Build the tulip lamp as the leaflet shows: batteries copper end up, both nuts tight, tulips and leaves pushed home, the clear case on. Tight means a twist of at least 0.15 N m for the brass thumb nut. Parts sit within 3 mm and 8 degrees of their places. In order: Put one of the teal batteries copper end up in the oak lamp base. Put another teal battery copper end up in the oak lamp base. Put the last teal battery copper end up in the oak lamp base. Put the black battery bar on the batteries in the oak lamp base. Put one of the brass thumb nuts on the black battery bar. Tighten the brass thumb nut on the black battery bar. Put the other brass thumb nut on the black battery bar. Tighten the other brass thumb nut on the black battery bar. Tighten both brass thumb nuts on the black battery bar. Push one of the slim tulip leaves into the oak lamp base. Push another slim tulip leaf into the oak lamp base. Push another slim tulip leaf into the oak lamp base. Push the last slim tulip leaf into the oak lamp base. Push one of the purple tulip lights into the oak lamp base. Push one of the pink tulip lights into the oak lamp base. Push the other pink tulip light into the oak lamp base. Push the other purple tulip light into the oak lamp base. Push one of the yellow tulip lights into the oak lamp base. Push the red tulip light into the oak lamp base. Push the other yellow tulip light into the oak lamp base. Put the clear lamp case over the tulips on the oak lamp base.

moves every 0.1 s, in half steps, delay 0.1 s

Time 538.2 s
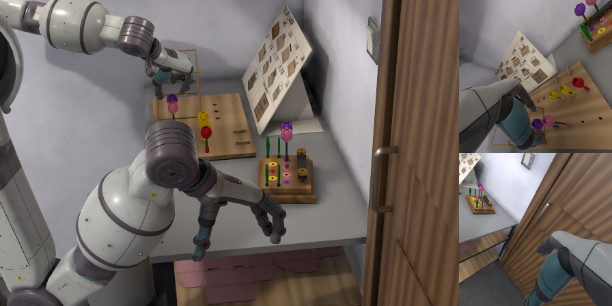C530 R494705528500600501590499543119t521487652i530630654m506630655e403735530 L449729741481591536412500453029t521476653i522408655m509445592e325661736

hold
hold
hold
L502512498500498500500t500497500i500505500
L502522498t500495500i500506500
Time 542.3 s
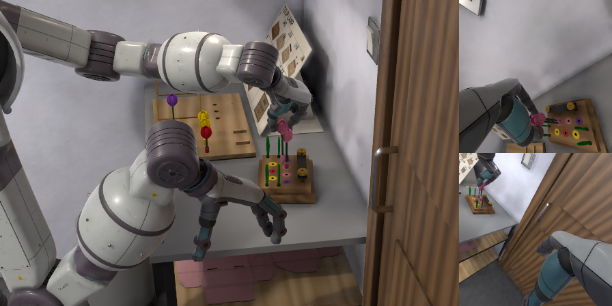C530 R494705528500600500590499543119t521487652i530630654m506630655e403735530 L526723673479591536413499451013t521467653i524423654m509445579e412681693

L500522504
L500510502
Lt503491498i501507499
L500502502
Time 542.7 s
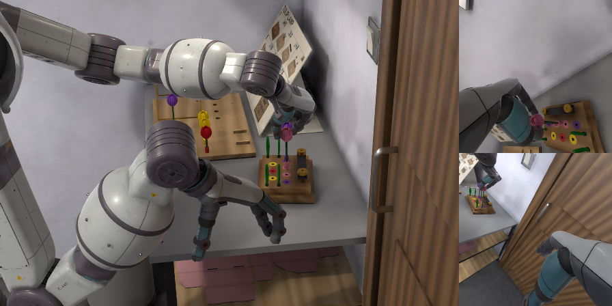C530 R494705528500600501590499543119t521487652i530630654m506630655e403735530 L527727673480591536412500452013t521467653i524423654m509445579e411682693

hold
Lt501490498i501509498
hold
hold
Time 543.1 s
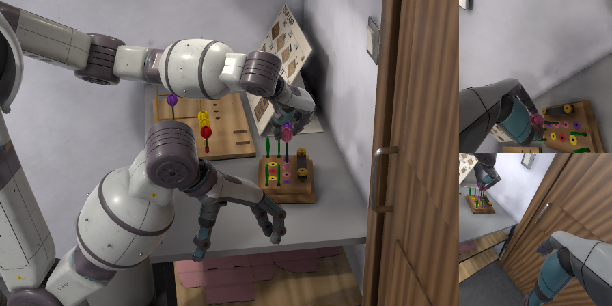C530 R494705528500600501590499543119t521487652i530630654m506630655e402735530 L526727673480591536412500452013t522467653i523422655m509445579e411683693

L500502498
L498506498
L498508498
L498508500
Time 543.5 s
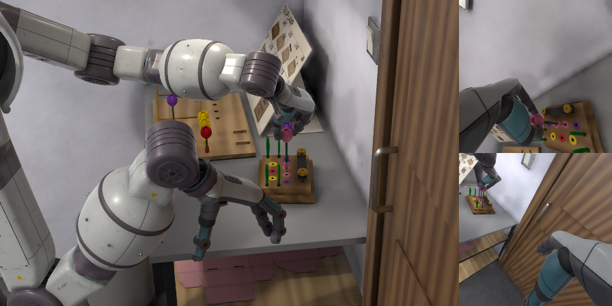C530 R494705528500600501590499543119t521487652i530630654m506630655e402735530 L526728673480591536412500452013t521467653i523422655m509445579e411683693

L500508500
L500508500
L500510500
L500510500
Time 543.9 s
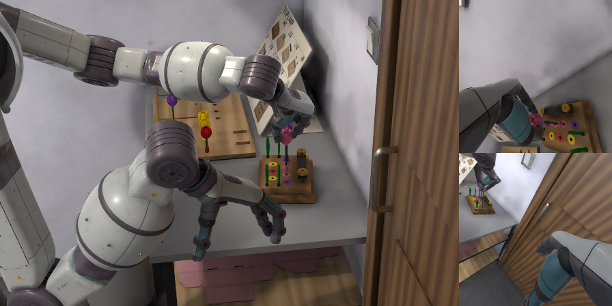C530 R494705528500600501590499543119t521487652i530630654m506630655e402735530 L526729673480591536412500452013t521467653i523422655m509445579e410684693

L498512500
L500510500
L500508500
L500504500
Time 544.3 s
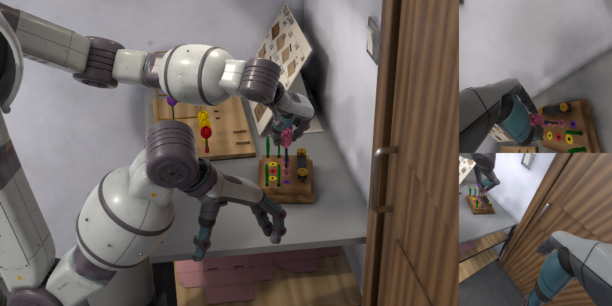C530 R494705528500600501590499543119t521487652i530630654m506630655e402735530 L526731673480591536412500452013t521467653i523422655m509445579e410685692

L500504500
hold
L500500500
hold
hold
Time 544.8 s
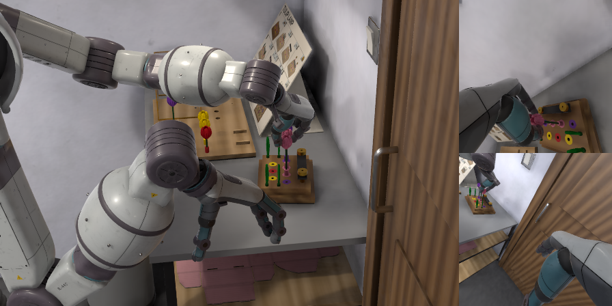C530 R494705528500600501590499543119t521487652i530630654m506630655e402735530 L526732673480591536412500452013t521466653i523422655m509445579e410685692

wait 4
Lt501496499i501504499
L500502498t500501500i500499500
L500500498
L500498500t500501500
L500486500t500501500i500500499
L500474500t500502500i500499500
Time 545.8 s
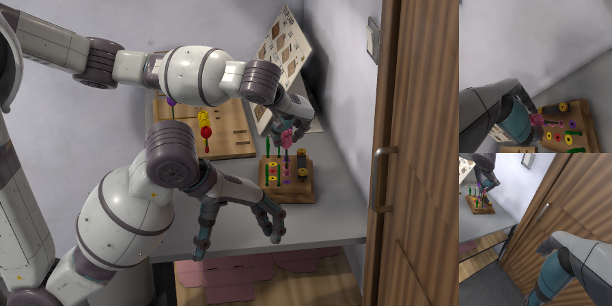C530 R494705528500600501590499543119t521487652i530630654m506630655e402735530 L526732673480591536412500452015t521468653i523420655m509445579e410685692

L498460500t500505500i499494500m500500501
L496456504498498500500t500508500i498490500m500501507
L487452515t500509500i498489499m500502509
L473452530498500500500t500506500m500502509
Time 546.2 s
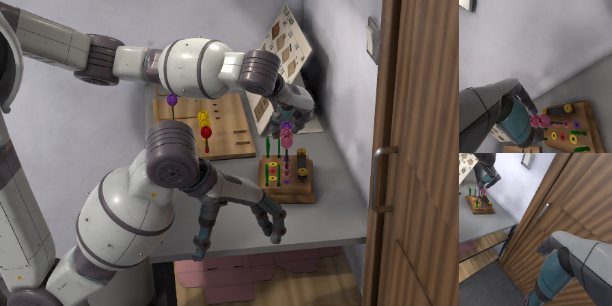C530 R494705527500600501590499543119t521487652i530630654m506630655e402735530 L526723673481592535413501451024t521474653i522413655m509446582e410682695

L453458552498500500500t500502500m499500507e455486556
L436466568496500498500t500499500i500499500m499499505e436488568
L420476581494500497500e415492575
L414484591494500499500m500499502e401494573
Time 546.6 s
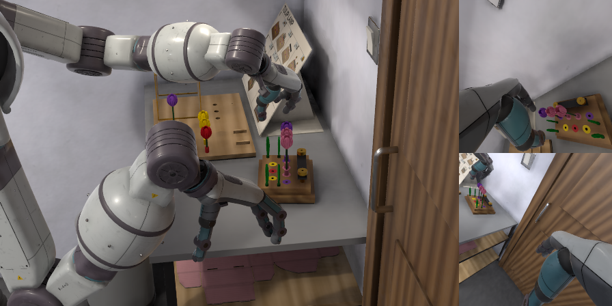C530 R494705528500600501590499543119t521487652i530630654m506630655e402735530 L515715684483592534412501452030t521477653i522407654m508446591e397680708

L411490594492500499500e395492571
L409494594492498497500e389488568
L409500594492498497500e386484564
L411500594494500497500e384476558
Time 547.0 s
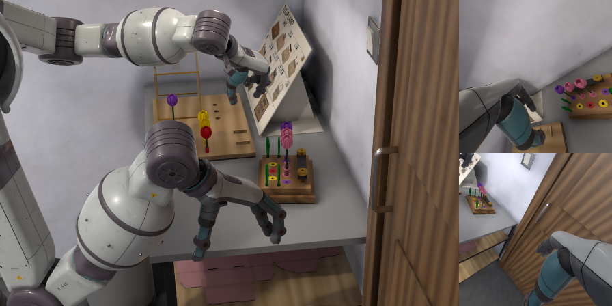C530 R494705528500600501590499543119t521487652i530630654m506630655e403735530 L496713703485594529413501452029t521476653i522407654m508445592e374678722

L411504594492500497500e381470552
L409508592492500497500e379466545
L409510592492500497500e380460539
L411514592492500497500e382454536
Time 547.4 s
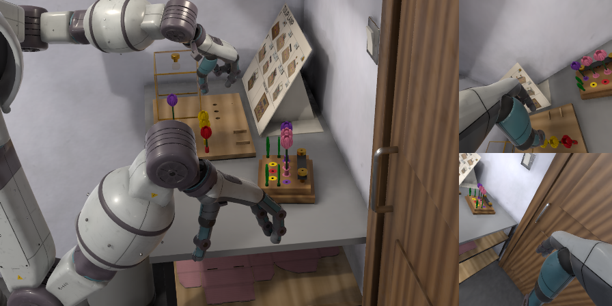C530 R494705528500600501590499543119t521487652i530630654m506630655e402735530 L477714723487596525412501452029t521476653i522407654m508445593e348671732

L411516592492500497500e385446530
L412524590494500497500e392444522
L420526585494500497500e402444515
L427536576494500497500e419450511
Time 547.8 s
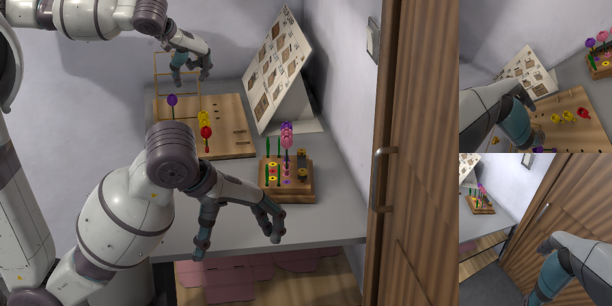C530 R494705528501600501590499543119t521487652i530630654m506630655e402735530 L459718742489597521412500452029t521476653i522407654m508445593e326659737

L444540559
L460546541496500500500
L480540522
L491532509
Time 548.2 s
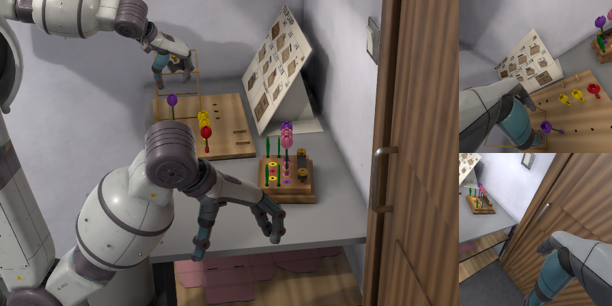C530 R493705528501600501590499543119t521487652i530630654m506630655e403735530 L448727753490598518412500452029t521476653i522407654m508445593e316654737

L498522500
L500510500
hold
hold
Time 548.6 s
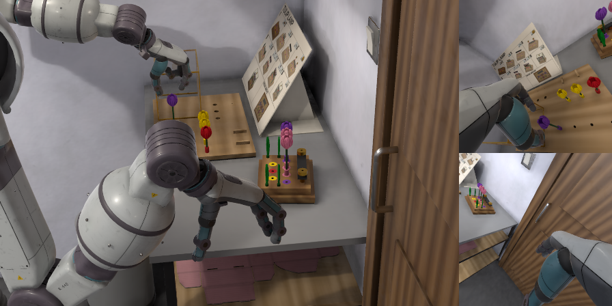C530 R494705528500600501590499543119t521487652i530630654m506630655e403735530 L448730753490598518412499452029t521476653i522407654m508445593e316656737

hold
L502510500500498498500t500497500i500503500
L502522500t500496500i500504500
L502530500
L500530500t500497500i500504500
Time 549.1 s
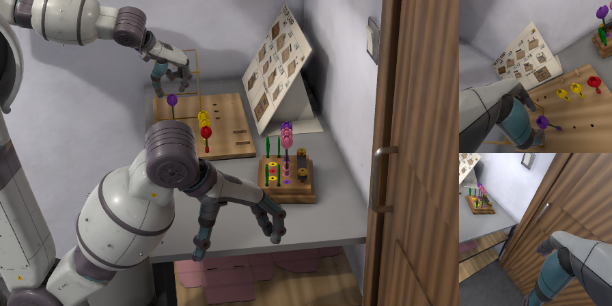C530 R494705528500600501590499543119t521487652i530630654m506630655e403735530 L448733753490598518413500451025t521473653i522410654m508445593e317658736

L500524500502500500500t500497500i500504500
L500518500t500497500
Lt500497500i500504500
Lt500497500i501504500
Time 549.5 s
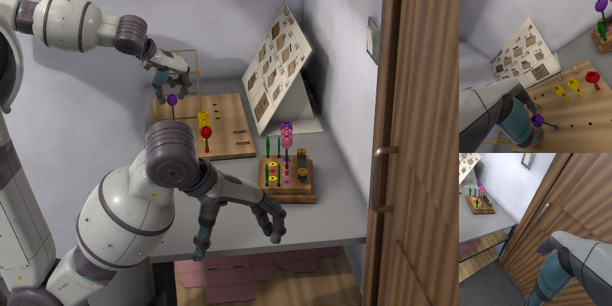C530 R494705528500600501590499543119t521487652i530630654m506630655e403735530 L448738753490598518413500451020t521470653i522414655m508445593e317660736

Lt500497500i501504500
Lt500497500i501504500
Lt500497500i500504500
Lt500496500i500504500
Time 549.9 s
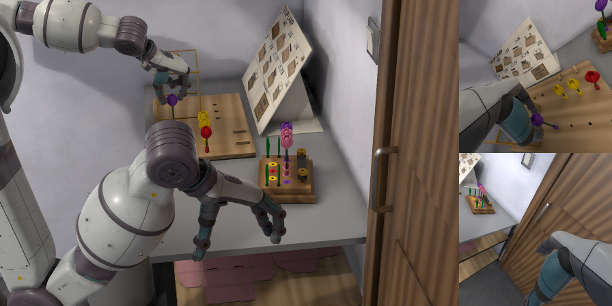C530 R494705528500600501590499543119t521487652i530630654m506630655e403735530 L448738753490598518413501451015t522467653i523418655m508445593e317659736

Lt500499500i500501500
L500498500t500496499i500504499m500500498
L500490500t501492498i501507498m500501496
L500476498i501508498
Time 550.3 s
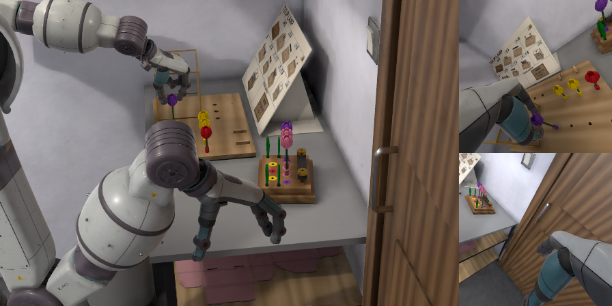C530 R494705528500600501590499543119t521487652i530630654m506630655e403735530 L448738753490598518413500451014t521467653i523419655m508445592e317659736

L501462492t501491498i501509498m500500496
L500456482m500500496
L504454458m500500496
L508456436t501491498m500500496
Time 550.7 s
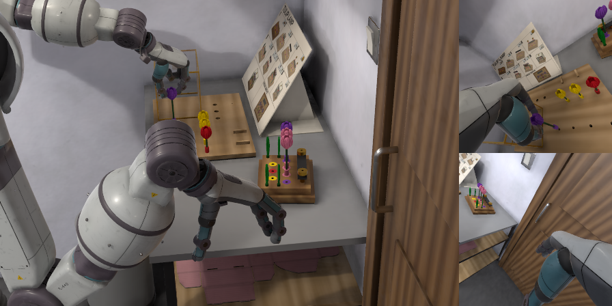C530 R494705528500600501590499543119t521487652i530630654m506630655e403735530 L448730751491598519413501451012t521466653i523421654m509446586e317656737

L516462413m500500496e520508500
L523466400
L534470391m500500496
L540478387
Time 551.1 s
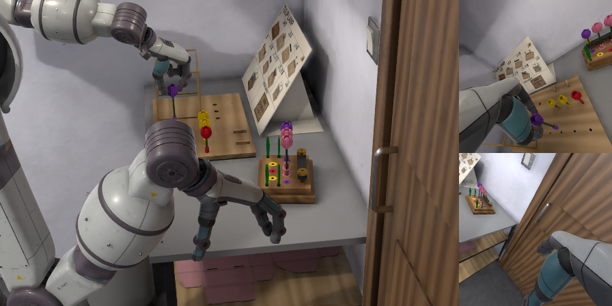C530 R494705528500600501590499543119t521487652i530630654m506630655e402735530 L452722732491598519413501451012t521466653i523421654m509446582e323661736

L548478390
L554480392t502491498m500498498e590556478
L563484397
L569486400
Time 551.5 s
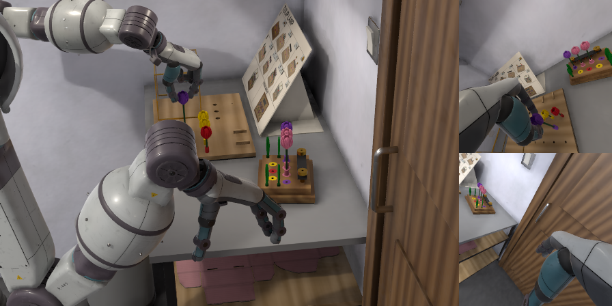C530 R493705528500600500590499543119t521487652i530630654m506630655e402735530 L462717709491598518413501451013t521466653i523421654m509445579e341673731

L577488405
L581490409e615542454
L586494413e615532452
L592494420e613526446
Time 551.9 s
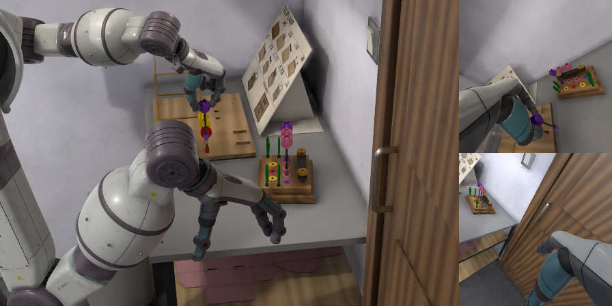C530 R494705528500600500590499543119t521487652i530630654m506630655e402735530 L479715690490598518413500451013t521466653i523421655m509444578e365683722

L597500426e612522442
L602500433e608514441
L606506439e602510439
L607508447e596504438
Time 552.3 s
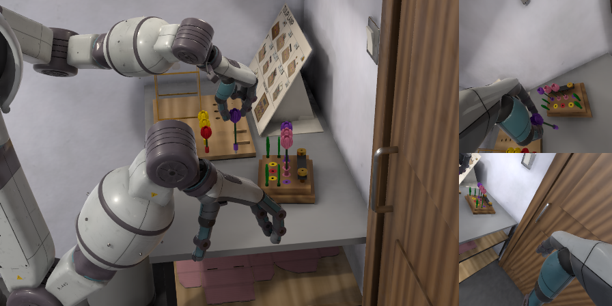C530 R494705528500600500590500543119t521487652i530630654m506630655e402735530 L500715675490598518413500451013t521466653i523421655m509444578e388686709

L602516457e581498443
L591524468
L572530480
L553536489
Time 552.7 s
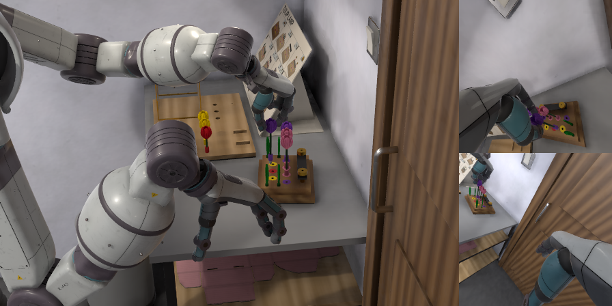C530 R494705528500600500590499543119t521487652i530630654m506630655e402735530 L520718666489598518413499451013t521466653i523421655m509444578e404685697

L530534497
L512528501
L500520502
L498512502498500498500
